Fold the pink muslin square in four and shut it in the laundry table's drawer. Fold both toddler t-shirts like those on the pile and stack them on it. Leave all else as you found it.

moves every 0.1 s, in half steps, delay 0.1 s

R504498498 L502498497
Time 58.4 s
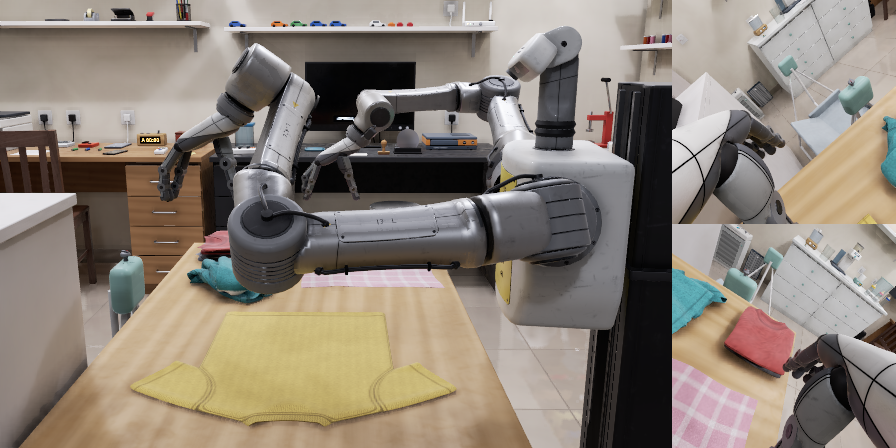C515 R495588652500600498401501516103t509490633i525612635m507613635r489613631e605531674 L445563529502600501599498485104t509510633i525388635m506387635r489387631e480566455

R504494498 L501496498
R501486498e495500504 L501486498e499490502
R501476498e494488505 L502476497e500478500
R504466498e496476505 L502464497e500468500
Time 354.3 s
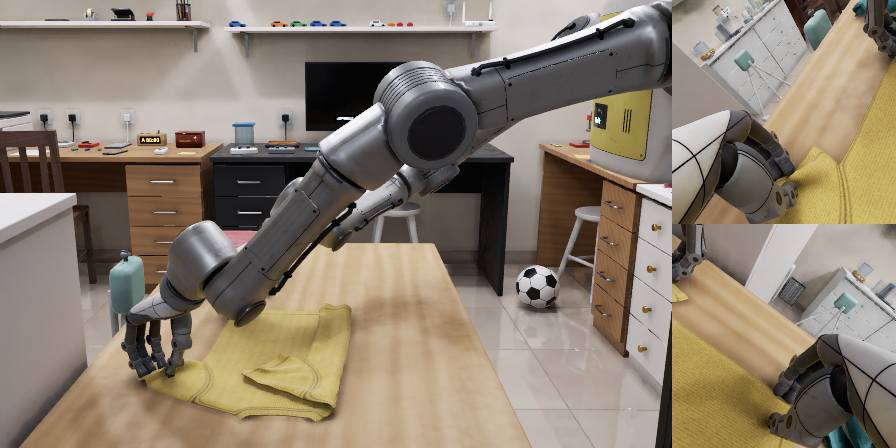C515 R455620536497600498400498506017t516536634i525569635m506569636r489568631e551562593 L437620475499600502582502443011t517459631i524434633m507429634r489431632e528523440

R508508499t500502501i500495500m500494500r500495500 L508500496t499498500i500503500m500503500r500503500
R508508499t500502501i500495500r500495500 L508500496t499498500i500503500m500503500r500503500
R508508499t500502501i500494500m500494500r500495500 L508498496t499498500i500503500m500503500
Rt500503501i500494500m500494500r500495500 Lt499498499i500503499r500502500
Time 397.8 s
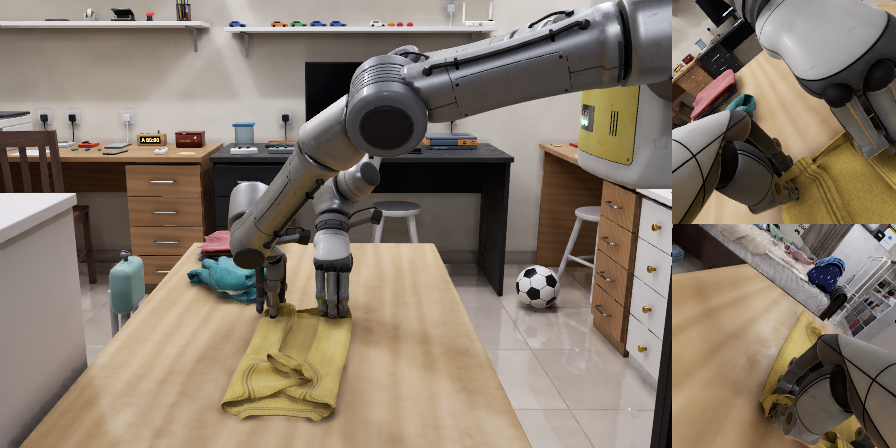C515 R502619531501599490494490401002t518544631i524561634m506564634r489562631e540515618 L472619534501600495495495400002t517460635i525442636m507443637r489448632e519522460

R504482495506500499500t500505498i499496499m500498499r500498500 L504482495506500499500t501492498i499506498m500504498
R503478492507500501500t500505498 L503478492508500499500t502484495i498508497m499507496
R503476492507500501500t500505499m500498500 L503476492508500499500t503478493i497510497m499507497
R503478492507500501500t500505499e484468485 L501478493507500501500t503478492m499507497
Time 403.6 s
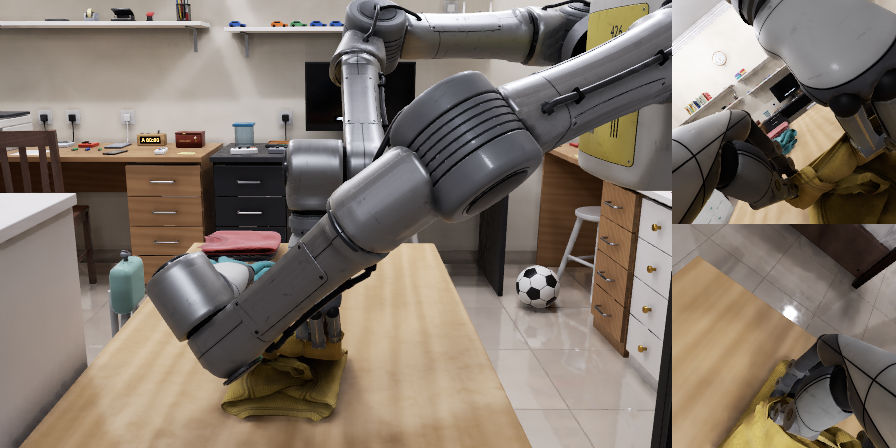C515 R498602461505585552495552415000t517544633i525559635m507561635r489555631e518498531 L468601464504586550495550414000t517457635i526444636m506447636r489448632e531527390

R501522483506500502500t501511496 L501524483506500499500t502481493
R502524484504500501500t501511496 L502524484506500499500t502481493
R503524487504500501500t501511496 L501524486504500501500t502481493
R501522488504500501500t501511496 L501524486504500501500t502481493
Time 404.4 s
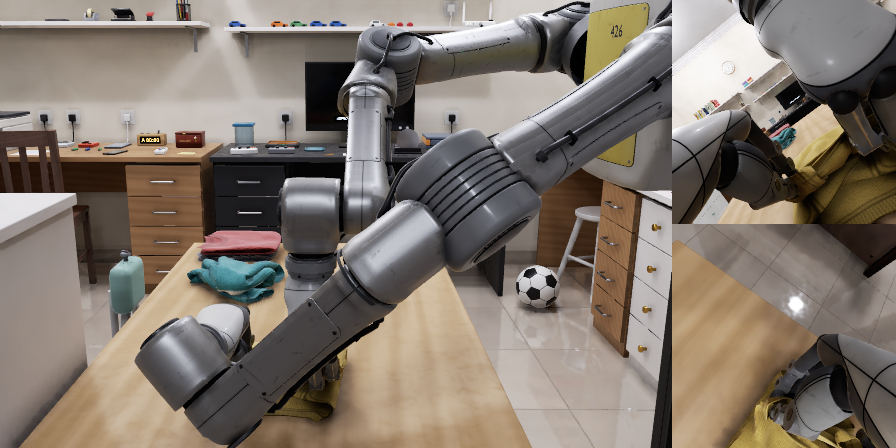C515 R497612454506581558494559419000t517544633i525559635m507561635r489555631e523510519 L468611456505582557495557418000t517457635i526444636m506447636r489448632e533539396

Rt501511496 L504500501500500500500t502481493
Rt501511496 Lt502481493
Rt501511496 Lt502481493
R502498504t501511496 L503498502t502481493
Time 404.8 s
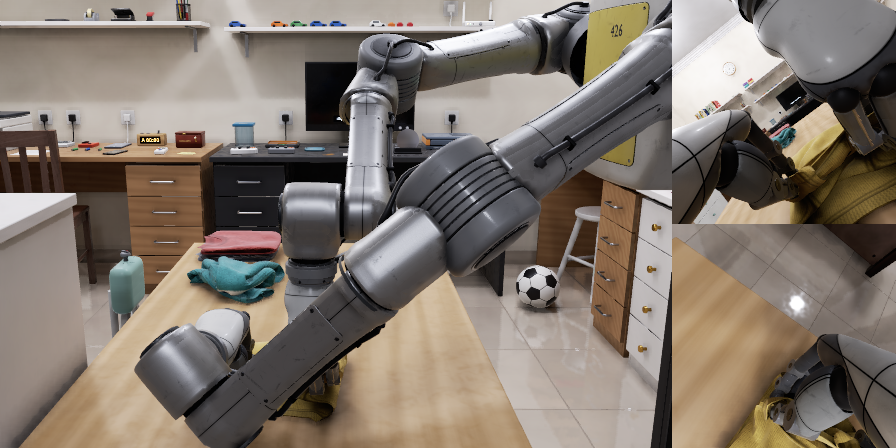C515 R497613453505581559495559420000t517544633i525559635m507561635r489555631e523512518 L468612456505582557495558418000t517457635i526444636m506447636r489448632e533540396

Rt501511496 Lt502481493
R502500501503500500500t501511496 L502498501503500500500t502481493
R500502497506500499500t501511496e513522477 L500500497506500499500t502481493
R498502493508500499500t501511496e519530472 L498502493508500499500t502481493
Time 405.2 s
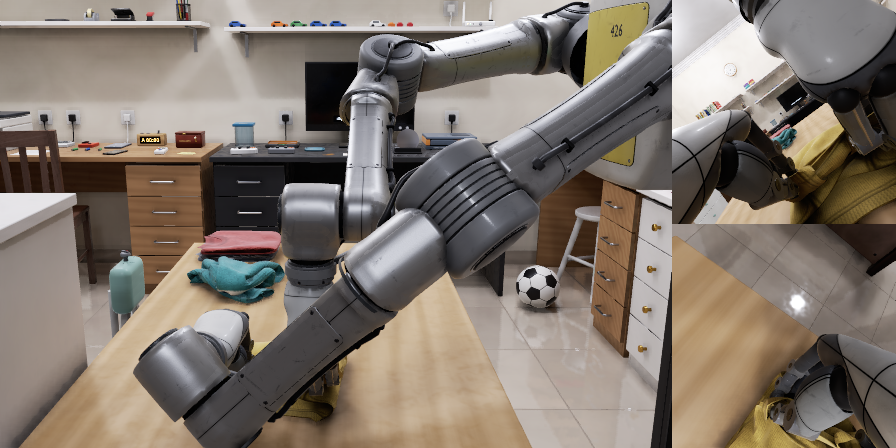C515 R497613454505580560495560420000t517544633i525559635m507561635r489555631e524513518 L467612456505581559495559419000t517457635i526444636m506447636r489448632e533541397

R496500492510500500500t501511496 L498502493508500499500t502481493
R499500494t501509497i498494498m500497499e517528478 L499498492t502483494i497511496m500504497r500499500
R502496494497500500500t500503499i499498499m500499500r500504500e504524501 L503496492499500502500t501491497i498504498m500499499r500495500
R502494494489500501500t499496500i500503500m500503500r500508500e494520521 L505494494492500501500t500496499i498501499m500497500
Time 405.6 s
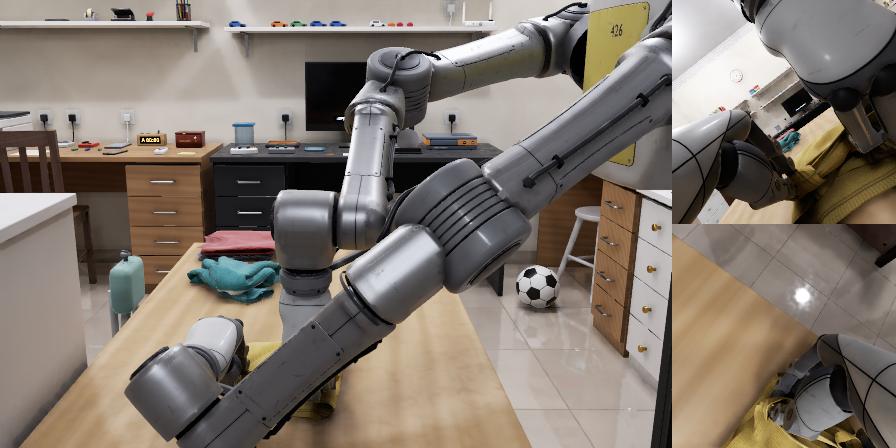C515 R496614452506577564495564424000t517543633i525559635m507561635r489555631e527517513 L466613454505578562496562422000t517457635i526444636m506446636r489448632e533546403

R502492494483500502500t498490501i500508501m500507501r500509499e489522537 L505492494484500501500t500503499i499494500m500493500r500492500
R502492494479500501500t499493501i500505500m500503500r500506500e487520543 L506488492482500501500t500500499i499500499m500497500r500497500
R502490494479500501500t499493501i500506501m500504501r500506500 L506488492480500502500t500503499i499498498m500495499r500495500
R502488491479500501500t500498500i500502500m500501500 L503488490479500501500t500501500i500501499m500499500r500499500
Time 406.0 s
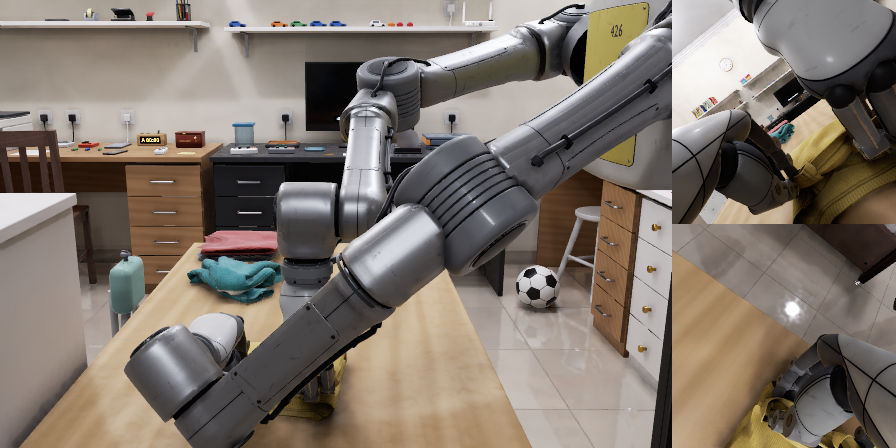C515 R496613449505584554494554416013t516536634i525565635m507566635r489565631e524521521 L466612452505584554495554416001t517458634i525440636m506441636r489441632e533540397

R504488488479500501500t499495500i500505500m500505500r500506500 L501486486479500501500t499505500i500496500m500496500r500496500
R503488487479500501500t500498500i500502500m500502500r500502500 L502484484478500503500t499503500
R504486485479500501500t499496500i500504500m500505500r500504500 L502482484478500503500t499506500i500494500m500494500r500494500
R503482487479500501500t500498500i500502500m500502500r500502500 L503480487476500502500t500502500i500498500m500498500r500498500
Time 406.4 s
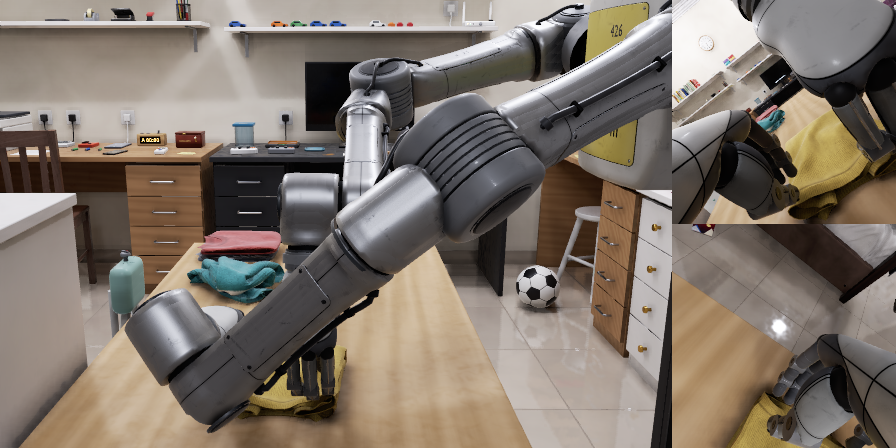C515 R496610445504591540494541409021t515532634i525570636m507569635r489570631e522521528 L466610448503592539495539408009t516462634i525437635m506437635r489437632e532531391

R502480491479500501500t499495500i500505500m500505500r500505500 L503480490477500500500t499504500i500496500m500496500r500495500
R503476500479502501500t500498500i500502500m500501500r500502500 L502478497479500501500t500502500i500498500r500498500
R505470514479504501500t499496500i500504500m500504500r500504500 L502476507482500501500t499505500i500495500m500495500r500495500
R509460527482508501500t500498500i500501500m500502500r500501500 L503472512483500502500t500502500i500498500m500498500r500498500
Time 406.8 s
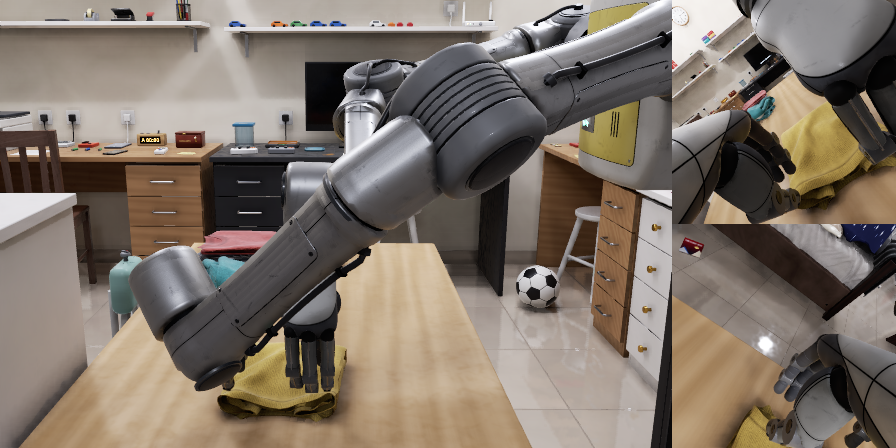C515 R496606443503597526493526404029t515528634i525574636m507573635r489574631e520521536 L466607445503597524495524403017t516466634i525433635m506433635r489432632e531520388

R515454539482510501500t499496500i500504500m500505500r500504500 L503468515483500502500t499505500i500495500m500495500r500495500
R514458547483512502500t500498500i500501500m500502500r500501500 L505468516484498501500t500502500i500498500m500498500r500498500
R512466550487514500500t499497500i500503500m500503500r500503500 L505470519484498501500t499505500i500495500m500495500r500495500
R508476552490518500500e501500567 L505474519487500500500t500502500i500498500m500498500r500498500
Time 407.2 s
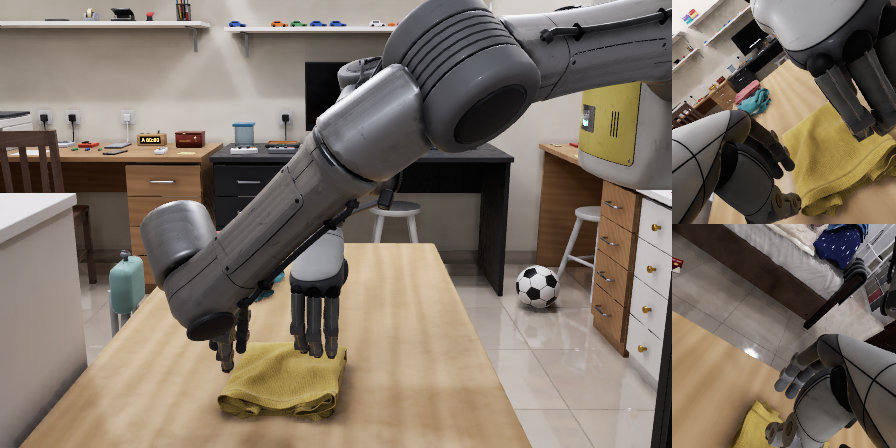C515 R498597451503599513485513402036t514525634i525577636m507577635r489577631e518520553 L466601448502599512496512401025t515470634i525429635m506428635r489428632e529510388

R505486555494520501500t500498500i500502500r500502500 L506480518490500500500t499505500i500495500m500495500r500495500
R502492562497520500500t500498500i500502500m500501500r500502500 L508486519493500499500t500502500i500498500m500498500r500498500
R502492570497524500500 L508492519494500501500t499505500i500495500m500496500r500496500
R502494575497528500500m500501500 L511496521494500501500t500502500i500498500m500498500r500498500
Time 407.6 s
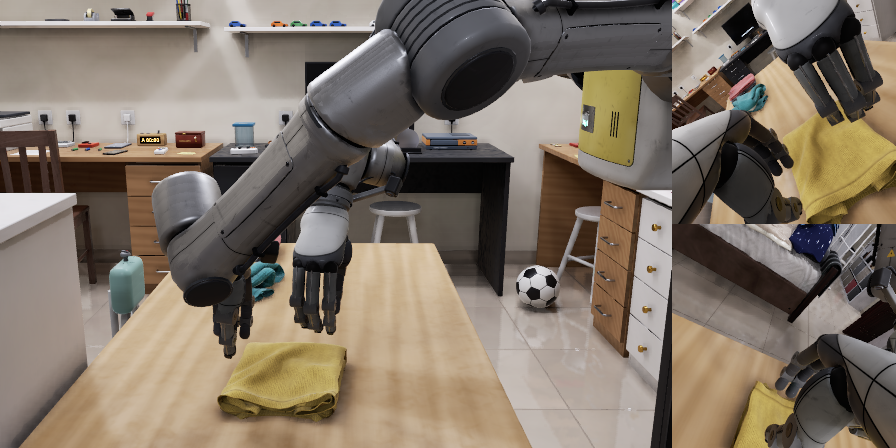C515 R498594462504600508471509405040t514522634i525579636m507579636r489580631e519521568 L467597451502600505496505400034t514474634i525424635m506424635r489424632e527503390

R503494581499530502500t500499500 L513498523t499505500i500496500m500495500r500495500
R504494586499532502500t500499500i500501500m500501500r500501500 L517500524497500500500t500502500i500499500m500498500r500498500
R503494591499532502500 L518502522496500499500t499505500i500496500m500496500r500496500
R504498592499534502500t500499500i500501500m500501500r500501500 L522502524496500499500t500502500i500498500m500499500r500499500
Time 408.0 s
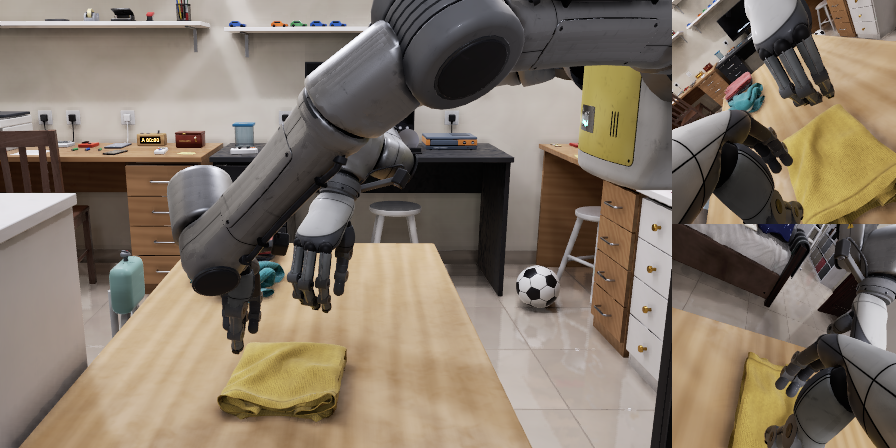C515 R497592480504600505450506414042t514521634i525580636m507580636r489581631e524526586 L470598456501600502496502400042t514478634i525421635m506420635r488419632e526501391

R506500591499536502500 L523502526t499505500i500495500m500495500r500495500
R503500591499536502500t500499500i500501500m500501500r500501500e543512572 L525502527497500500500t500501500i500498500m500498500r500498500
R498496590499536502500t500499500e542504566 L526502525t499504500i500495500m500495500r500495500
R497494589499534502500t500499500i500501500m500501500r500501500e543502562 L526502525497500500500t500501500i500498500m500499500r500499500
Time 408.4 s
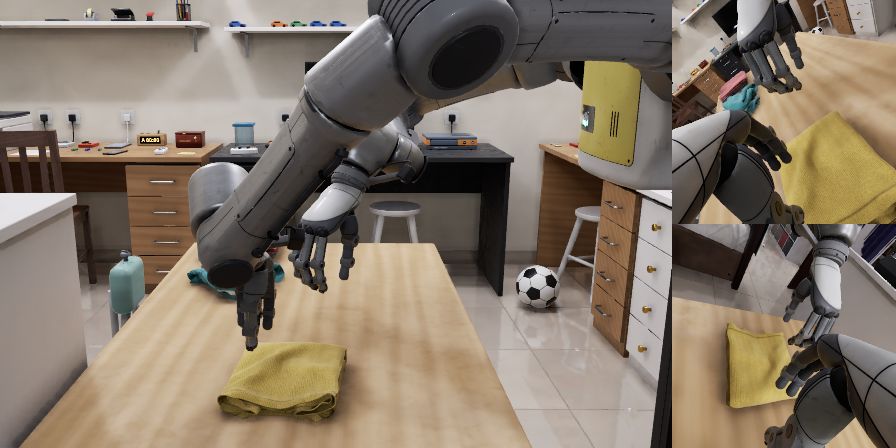C515 R497592500504600502429504430044t514521634i525581636m507581636r489582631e534530603 L474598461501600499496500400049t513482634i525416635m506416635r488416632e525500393

R500496588499534502500t500499500e546504558 L526504522t499505500i500495500m500496500r500496500
R502498582499532502500t500499500i500501500m500501500r500501500e545502553 L524502521499502502500t500502500i500499500m500499500r500499500
R502498575500530503500t500499500e542500548 L522502520t499505500i500496500m500495500r500495500
R502498570500526503500t500498500i500501500m500501500r500501500 L519502518497500500500t500502500i500499500m500498500r500498500
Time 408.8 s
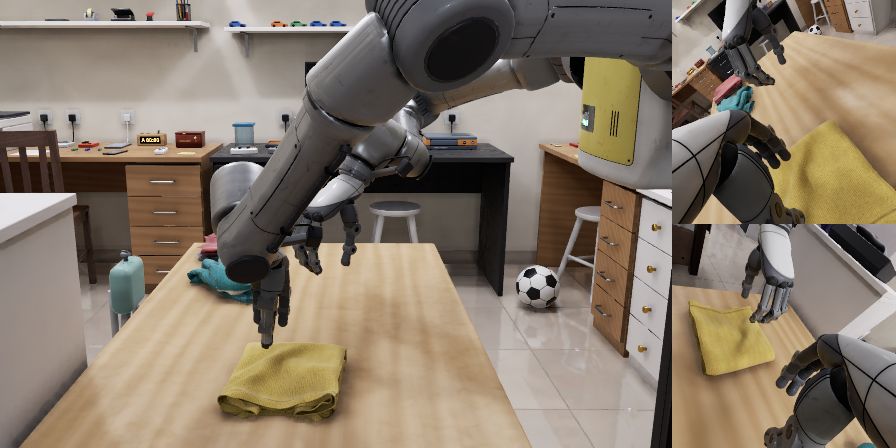C515 R496591518503600499414502449046t514520634i525582636m507582636r489583631e544531616 L479599466501600498495498400057t513486634i525413635m506413635r488412632e525498394

R502500562499524502500r500501500 L517504514t499504500i500496500m500495500r500495500
R502500552500520500500i500501500m500501500r500501500 L516502512t500502500i500498500m500498500r500498500
R502500542500516500500r500501500 L515502509t499505500i500495500m500495500r500495500
R502500527500512500500 L511502506t499507500i500493500m500493500r500493500
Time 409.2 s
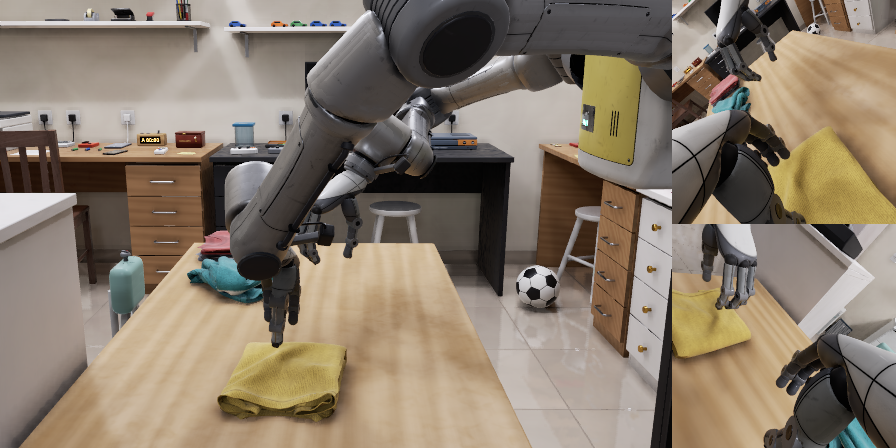C515 R496591531501600498407501464048t513518634i525583636m507583636r489584631e552531624 L482600469501600497495497400064t512489634i525409635m507408635r488408632e524497395

Lt499509499i500490500m500491500r500491499
R502498501
hold
Lt500502500
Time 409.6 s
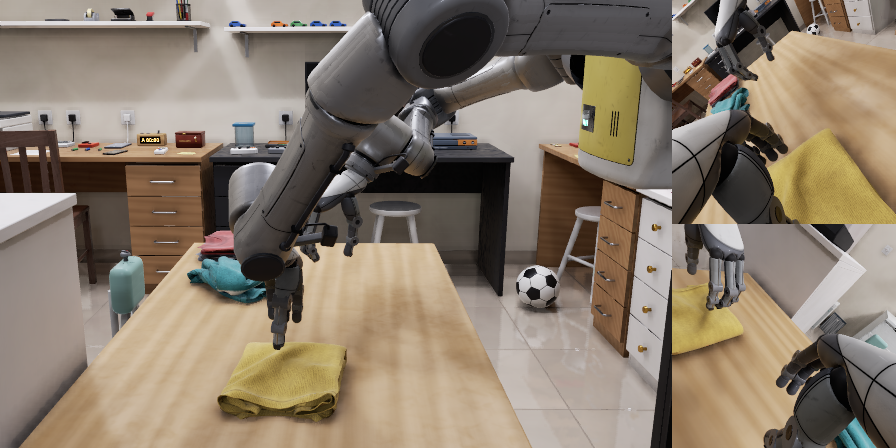C515 R496591534501600498405501468049t513518634i525583636m507583636r489584631e554531626 L483601469501600497495497400082t511498634i525399635m507399635r488399631e524497395

hold
hold
L502498501
hold
L502498501
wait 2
L503510500
L503524500
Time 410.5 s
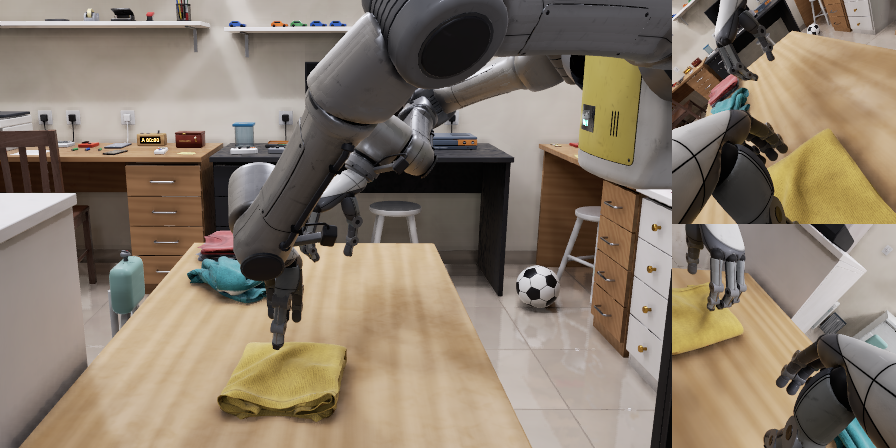C515 R496591534502600498405501468049t513518634i525583636m507583636r489584631e554530626 L483601470501600497495497400084t510499634i525399635m507399635r488399631e524497396

L503538500
L501540498
L504540498
L501534498
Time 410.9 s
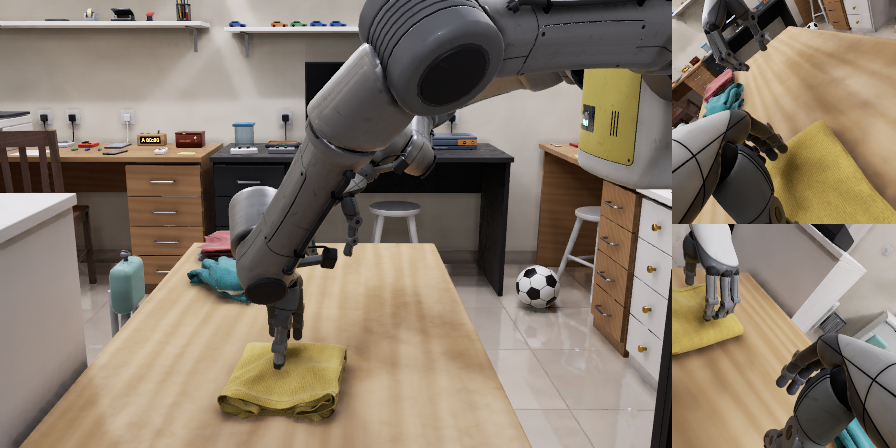C515 R496591534502600498405501468049t513518634i525583636m507583636r489584631e554530626 L483609469501600497495497400084t510499634i525399635m507399635r488399631e523503397

L503528500
L502520501
L502516501
L502514501
